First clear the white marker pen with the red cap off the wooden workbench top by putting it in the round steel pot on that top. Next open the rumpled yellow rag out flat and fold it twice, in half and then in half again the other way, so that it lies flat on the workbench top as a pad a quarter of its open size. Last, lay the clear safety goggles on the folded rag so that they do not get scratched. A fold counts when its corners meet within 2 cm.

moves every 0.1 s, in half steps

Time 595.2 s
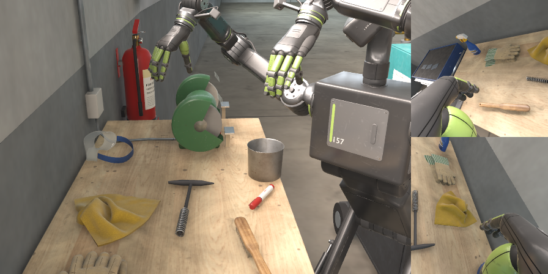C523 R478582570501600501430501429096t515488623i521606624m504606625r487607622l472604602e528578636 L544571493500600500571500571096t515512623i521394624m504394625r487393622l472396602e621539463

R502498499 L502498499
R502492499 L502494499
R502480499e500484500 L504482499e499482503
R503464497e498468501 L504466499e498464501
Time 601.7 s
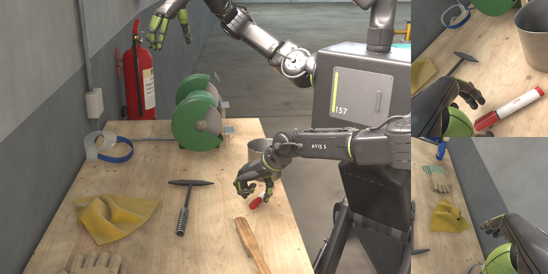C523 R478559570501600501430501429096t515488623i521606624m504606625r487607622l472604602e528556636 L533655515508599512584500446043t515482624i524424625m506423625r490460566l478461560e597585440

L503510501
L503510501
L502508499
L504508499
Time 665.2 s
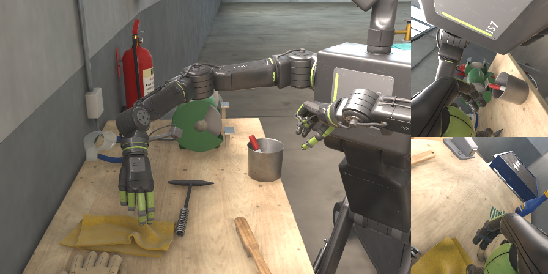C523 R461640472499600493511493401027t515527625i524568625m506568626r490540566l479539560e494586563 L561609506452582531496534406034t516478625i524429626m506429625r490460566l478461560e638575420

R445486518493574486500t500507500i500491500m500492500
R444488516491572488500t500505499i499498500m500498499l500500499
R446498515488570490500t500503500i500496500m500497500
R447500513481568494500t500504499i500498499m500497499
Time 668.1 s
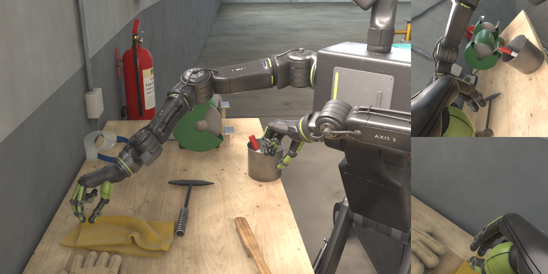C523 R427645476475587458410463476006t515536625i524557626m506557626r490540566l479539559e494591568 L539618495461591517536531412034t516478625i524429626m506429625r490460566l478461560e627579423

L422532460505456483500e456516514
Re500500494 L419534457507452485500e457520518
L418534455508450487500e454522521
L418534455509448490500e453526523
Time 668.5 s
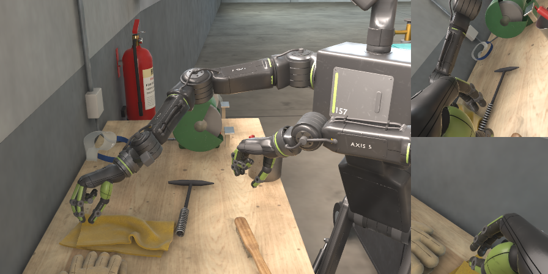C523 R427645476475587458410463476006t515536625i524557626m506557626r490540566l479539559e494591568 L521626486469595510567529431034t516478625i524429626m506429625r490460566l478461560e617583426

L416532456512448491500e452524526
L418532455513448495500e453524528
L423532458514448497500e453526530
L426526459513448502500e456522531
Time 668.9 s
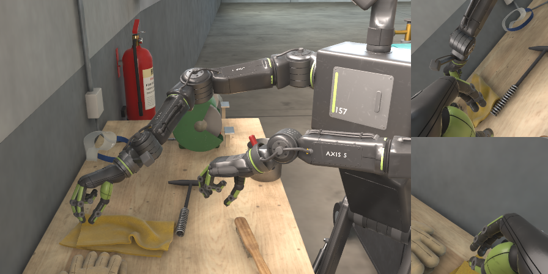C523 R427645476475587458410463476006t515536625i524557626m506557626r490540566l479539559e494591568 L503633477471596508589529464034t516478625i524429626m506429625r490460566l478461560e608588432

L429526462514450503500e458522532
L434522464515454505500e459522534
L439520467515456507500e462524535
L445516471514460510500e464524536
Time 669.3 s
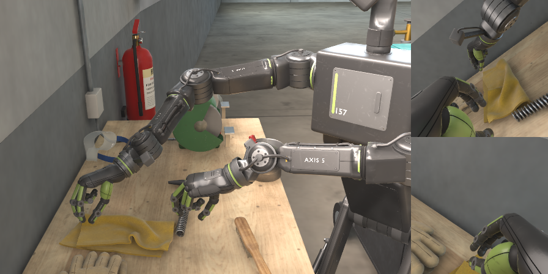C523 R427645476475587458410463476006t515536625i524557626m506557626r490540566l479539559e494591569 L488639469467594508594533500034t516478625i524429626m506429625r490460566l478461560e599592439

L451516475515462512500e469526537
L456510478513466512500e471524536
L463508479513470512500e474520533
L469506484511474513500e475514530
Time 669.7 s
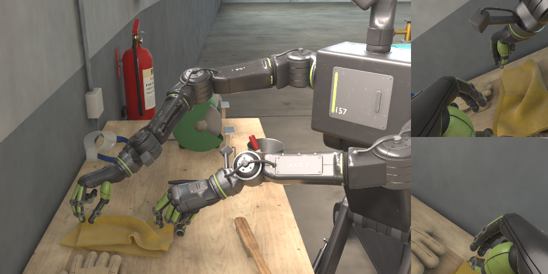C523 R427645476475587458410463476006t515536625i524557626m506557626r490540566l479539559e494591568 L477642464458590509588539527034t516478625i524429626m506429625r490460566l478461560e593597446

L474504488510478511500e479514529
L480502490509482512500e482512526
L485502493508486510500e485512523
L488502496505490507500e487510522
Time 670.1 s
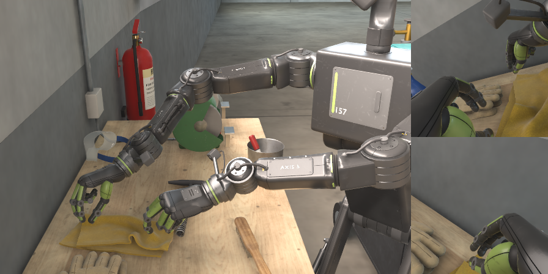C523 R427645476475587458410463476006t515536625i524557626m506557626r490540566l479539559e494591568 L472643462450586509581543541034t516478625i524429626m506429625r490460566l478461560e590599450

L492500496504492505500e490510519
L497496499
L502498499501498502500
L504498499501498502500
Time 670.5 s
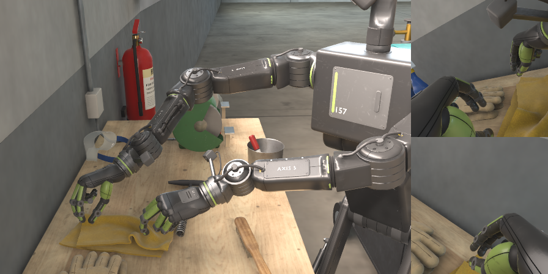C523 R427645476475587458410463476006t515536625i524557626m506557626r490540566l479539559e494591568 L470643461448585509578544545034t516478625i524429626m506429625r490460566l478461560e589600452

hold
hold
R503500501500498500500 L503500501t499498500i500503500m500501500
R499510503500492500500 L497512499t499487500i500513500m500512500
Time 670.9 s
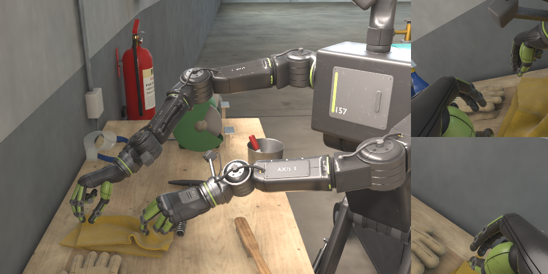C523 R427645476476587458410463475006t515536625i524557626m506557626r490540566l479539559e494591568 L470644461447584509578544546034t515478625i524429626m506429625r490460566l478461560e589601452

R494524502500484500500 L491526499i500513500
R492532503500482500500 L485536499t500489500i499507500m500511500
R494534502500482500500 L485540499i499504500
R496528501500488500500 L491534499t501496498i499504499m500502499
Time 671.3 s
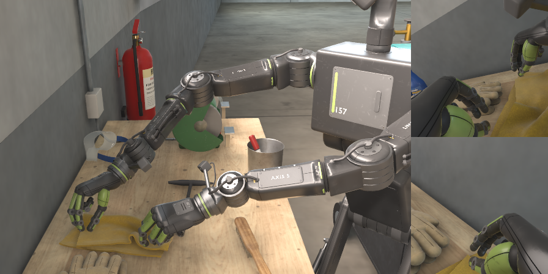C523 R425652476481587455414463465006t515536625i524557626m506557626r490540566l479539559e495593567 L466651460447585509578544546009t515465625i524441626m506442625r490460566l478461560e585605459

R501524502500494500500 L499528498t500499499i500502499
R504520501 L504524499m500501500
R506516500 L506522500t500501501
R504510501
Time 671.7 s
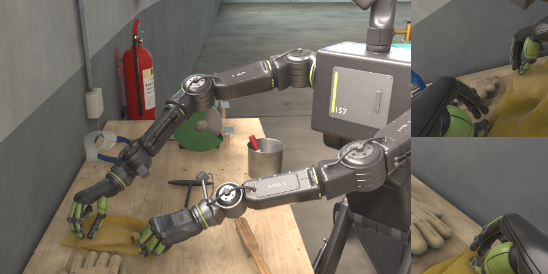C523 R424657476483587455415463462006t515536625i524557626m506557626r490540566l479539559e495596565 L465657460447584509578544545006t515464624i524443625m506443625r490460566l478461560e584608464

L505500502
L504498501
Rt499500500
hold
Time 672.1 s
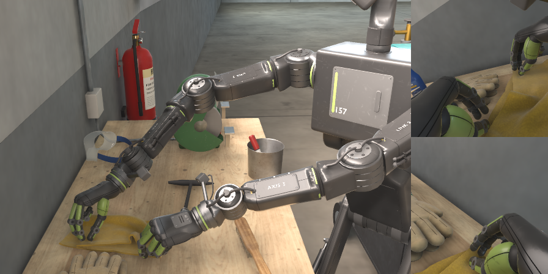C523 R424658476483587455415463462006t515537625i524557626m506557626r490540566l479539559e495597565 L465658460447584509578544546005t515463624i524443625m506443625r490460566l478461560e584608465

Lt499501500
hold
L505496502
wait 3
R504498501t499499499 L507498502
R504502501 L508502504t500501500
R504504501 L508504504
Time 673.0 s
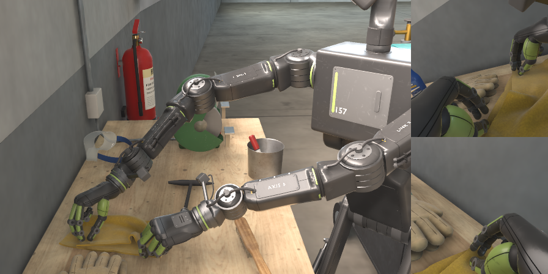C523 R424658476483587455415463462006t515536624i524557626m506557626r490540566l479539559e496597565 L465658461447584509577544546004t515462624i524443625m506443625r490460566l478461560e584608465

R504504501 L505504502
R504504501 Lt500503501
R504504501 L505502502
Rt499498501 Lt499505501
Lt499505502
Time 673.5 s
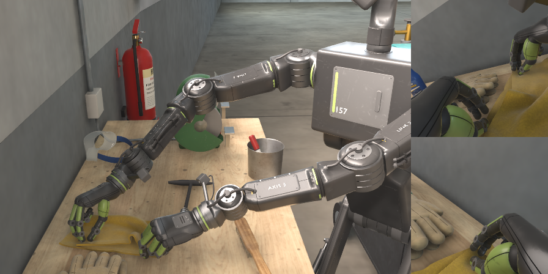C523 R424658476482587454415463463005t515537623i524557626m506557626r490540566l479539559e496598564 L465659461447584509577544546003t515461623i524443625m506443625r490460566l478461560e584609465

R498504501501500502500 Lt499506502
R489504504501504502500
R481504505499508503500 L503504501t499507502
R476502504499510503500t498497502 Lt499508502
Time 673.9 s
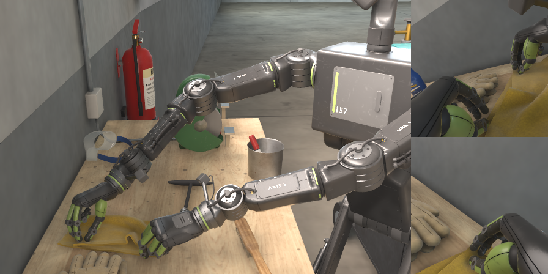C523 R422659477480587454414462465005t516537624i524557626m506557626r490540566l479539559e496599563 L465658461447584509577544546003t515461624i524443625m506443625r490460566l478461560e584609466

R477502506499508503500
R475504507501508504500 L504502501t499509502
R475504507501510504500t495498500
R475504507501510504500 Lt497510501
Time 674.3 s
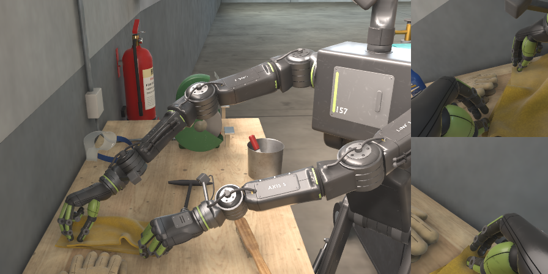C523 R417658477477586455413461470008t519534626i524557626m506557626r490540566l479539559e497600559 L465658461447584509577544546004t517462624i524443625m506443625r490460566l478461560e584609466

R479504507t492500499
R488506509501504504500t491502499
R496504506t491502499 Lt495510502
Rt492502499
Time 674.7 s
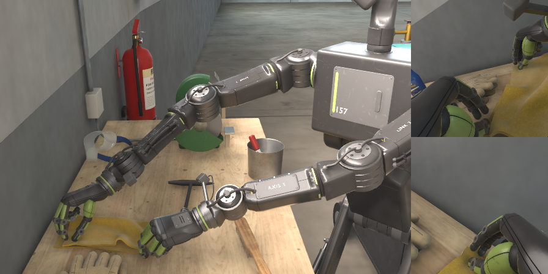C523 R414658478475586455412460473007t517535625i524557626m506557626r490540566l479539559e498601557 L465658461447584509577544546005t517463624i524443625m506443625r490460566l478461560e584609466

Rt492501499 Lt494510502
Lt494510502
Rt493500499
Lt494510502
R496502506501500504500 Lt493510502
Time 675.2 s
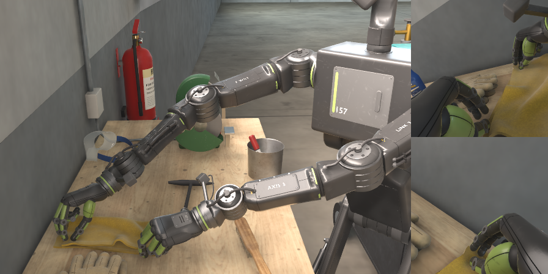C523 R414658477474586456413460473006t514537624i524557626m506557626r490540566l479539559e498601556 L465658461447584509577544546005t516463624i524443625m506443625r490460566l478461560e584609466

R492502507500500506500
R492502507501500508500
R492502507501500508500
R493502505501500508500t496499500 Lt493511502
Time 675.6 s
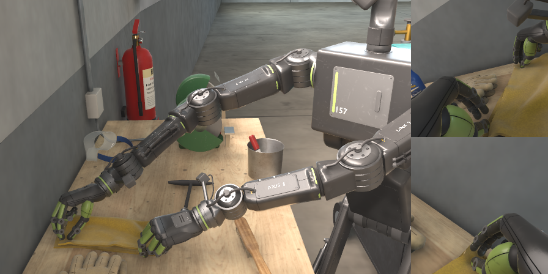C523 R412658478471585455415456473005t513537624i524557626m506557626r490540566l479539559e499603556 L465658461447584509577544546005t516463624i524443625m506443625r490460566l478461560e584609466

R493502505501500508500 L508502497
R493502505501500508500t497499501
R494504506t498500501
R496504506t498500500
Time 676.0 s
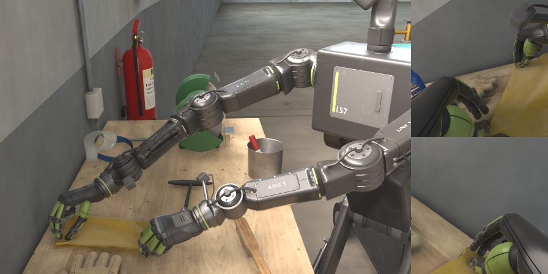C523 R410658478467583455417452472006t515536625i524557626m506557626r490540566l479539559e500606555 L465658461447584509577544546006t515464625i524443625m506443625r490460566l478461560e584609465

hold
hold
hold
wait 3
R503482503501502502500 L506482494
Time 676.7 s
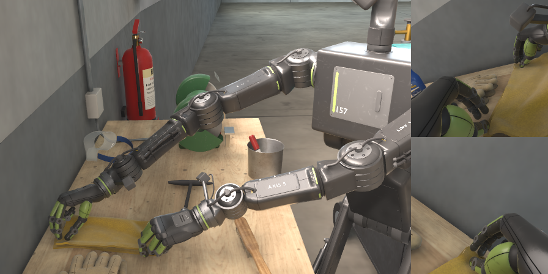C523 R410658478467583455417452472006t515536624i524557626m506557626r490540566l479539559e500606554 L465658461447584509577544546006t515464625i524443625m506443625r490460566l478461560e584609465

R508460504t496494500i500505500m500506500 L507458489499500498500
R520446501502504499500t498481500i500516500m500516500 L523440487499502496500t497507500
R540444500506508494500t502484500 L545434490498506494500t503495499
R560448502512514487500t503490500 L574434488498510490500t505491498e548444408
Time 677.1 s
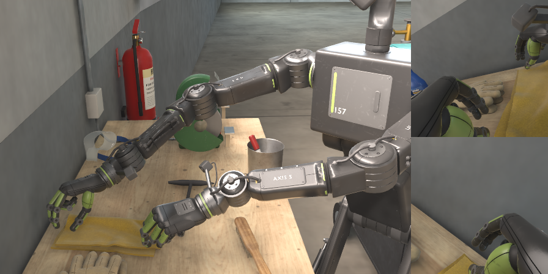C523 R413649479467585458415454475033t512522625i524570626m506570626r490540566l479539559e496600563 L469648459449586509579542544015t510473626i524443625m506443625r490460566l478461560e589603453

R575456503518518481500t503498500e488450519 L596436489499512485500t505491499
R582464502522520477500e492454501 L610438488498514482500
R581468501522522477500e495456487 L612438487496518482500
R583480500522524477500 L612442487496520482500
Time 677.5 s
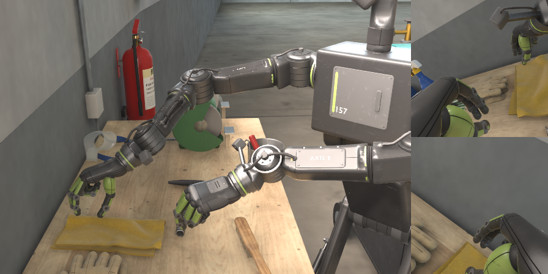C523 R430642479475594475406471483038t515520625i524573626m506573626r490540566l479539559e494590566 L491635456459591511587535535006t515464625i524443625m506443625r490460566l478461560e604588434

R584488497520524478500 L616448490496522484500
R583496495518524479500 L616448492495526487500
R585506495516526479500 L618454491495528487500
R585514493514526480500 L616454490493528488500e593432475
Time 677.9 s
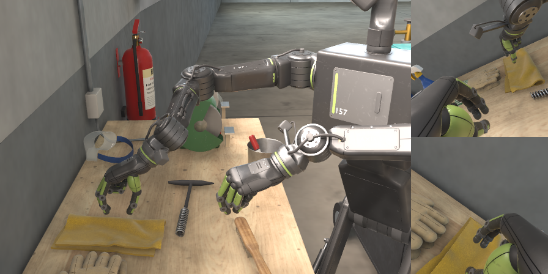C523 R448642479487599490401487497038t515520625i524573626m506573626r490540566l479539559e495587560 L515625454471595513595527518006t515464625i524443625m506443625r490460566l478461560e624574424

R582518492514524480500 L611458490493528488500
R568516495512520485500 L589466493497522491500
R550512497509516488500 L563476497497516492500
R527506499 L532486499
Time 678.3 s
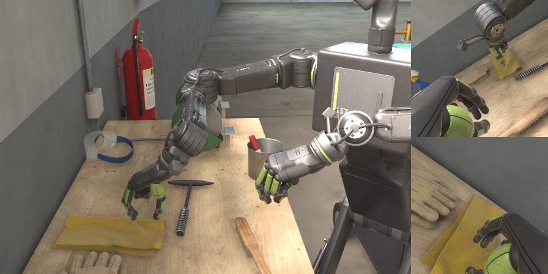C523 R463645478498600500401498512038t515520625i524573626m506573626r490540566l479539559e497588552 L535618452479597513598521502006t515464625i524443625m506443625r490460566l478461560e641566421

R508500499503502497500 L510494503499504498500
hold
hold
R503498501
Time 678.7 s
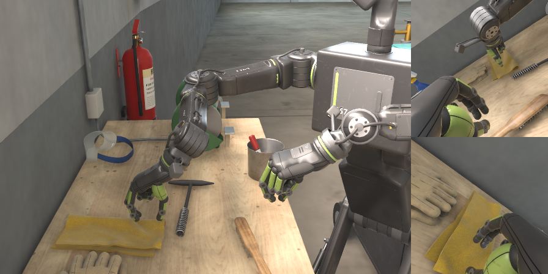C523 R463646478499600501401499513038t515520625i524573626m506573626r490540566l479539559e497588551 L536617452480597513598520500006t515464625i524443625m506443625r490460566l478461560e642565421

hold
hold
L500498500
hold
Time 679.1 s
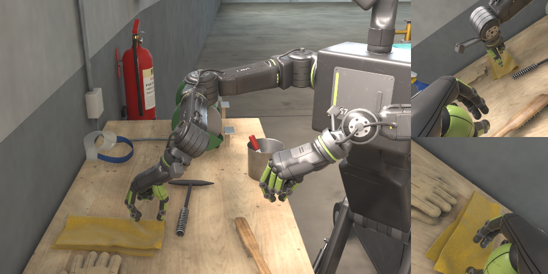C523 R464646478499600501401499513038t515520625i524573626m506573626r490540566l479539559e497588551 L536617452480597513598520500006t515464625i524443625m506443625r490460566l478461560e641565421

hold
hold
R505500507500480500500t500497500i500503500m500504500
R505502513500456500500t500494500i500506500m500506500
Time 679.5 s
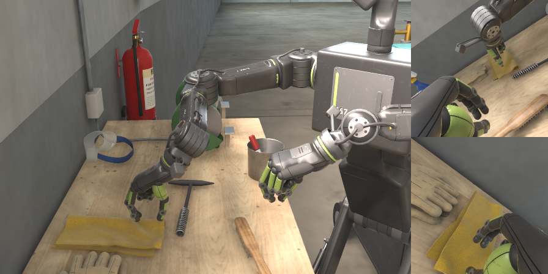C523 R464646478499600501400499507039t515520625i524574626m506574626r490540566l479539559e497588553 L536617451480597513598520500006t515464625i524443625m506443625r490460566l478461560e641565421

R505504519500438500500e483494570
R507504519498428501500e485492576
R507504521498424501500e489494574
R507506521500422500500
